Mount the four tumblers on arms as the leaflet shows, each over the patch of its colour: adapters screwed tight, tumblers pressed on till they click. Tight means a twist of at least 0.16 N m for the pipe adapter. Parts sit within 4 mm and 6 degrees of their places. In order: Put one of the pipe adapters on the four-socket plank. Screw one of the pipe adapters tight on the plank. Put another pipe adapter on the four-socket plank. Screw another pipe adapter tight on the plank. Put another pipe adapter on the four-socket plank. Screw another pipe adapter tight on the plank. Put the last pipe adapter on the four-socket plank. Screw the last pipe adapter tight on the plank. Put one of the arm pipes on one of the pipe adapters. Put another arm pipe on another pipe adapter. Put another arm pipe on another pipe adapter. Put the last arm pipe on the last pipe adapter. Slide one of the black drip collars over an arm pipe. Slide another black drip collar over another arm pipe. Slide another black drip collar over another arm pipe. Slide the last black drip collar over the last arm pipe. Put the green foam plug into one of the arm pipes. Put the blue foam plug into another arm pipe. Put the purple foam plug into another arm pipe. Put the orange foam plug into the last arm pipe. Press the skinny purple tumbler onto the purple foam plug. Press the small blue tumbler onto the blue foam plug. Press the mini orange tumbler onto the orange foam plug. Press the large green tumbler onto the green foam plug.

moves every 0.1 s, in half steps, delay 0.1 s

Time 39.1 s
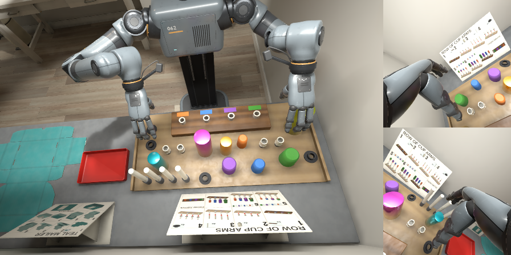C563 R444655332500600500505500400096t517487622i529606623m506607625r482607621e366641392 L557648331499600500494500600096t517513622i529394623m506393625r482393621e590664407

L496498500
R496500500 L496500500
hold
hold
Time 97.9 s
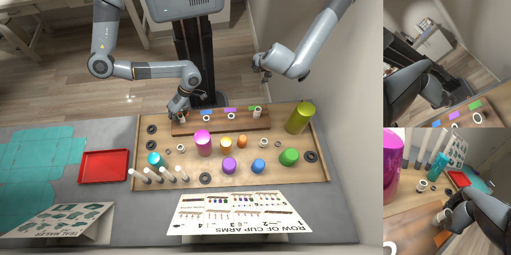C563 R457710367498600497417497444022t517526623i525565625m506563625r486543556e394637390 L548669387500600499509499400042t517483623i526424624m506423625r487460567e602592420

hold
R502502499503492497500t502513497i499493498m500496498
R504504498505484496500t501504499i500497499m500499499
R504504498504478498500t500499500i500501500m500501500
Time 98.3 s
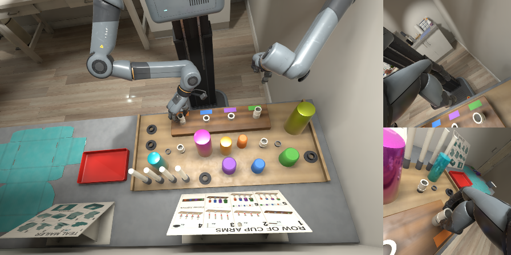C563 R457710367499600498419498441022t517526623i525565625m506563624r486543556e393637390 L548669387500600499509499400042t517483623i526424624m506423625r487460567e602592420

R504504498502472499500t500499500i500501500m500501500
R504502498502458499500t500498500i500502500m500502500e480470485
R504502498501442497500t500498500i500502500m500503500
R504500498499426498500t500494500i501506500m500508500r500499502e464444478
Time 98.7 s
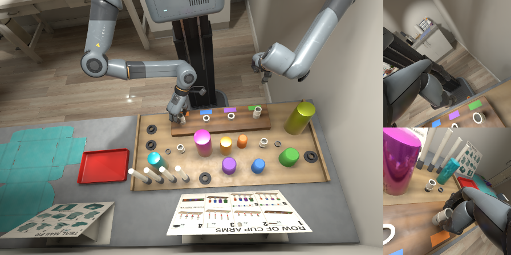C563 R457710367499600500437499422027t517524623i525568625m506565624r486543556e390633388 L548669387500600499509499400042t517483623i526424624m506423625r487460567e602592420

R500500500500412500500t500492500i501509500m500513500r500499505
R500498500500398500500t500495500i501507500m500510500r500499505e453420483
R500498500501390497500i500503500m500504500r500499505
R499498498501386497500r500499505e457410492
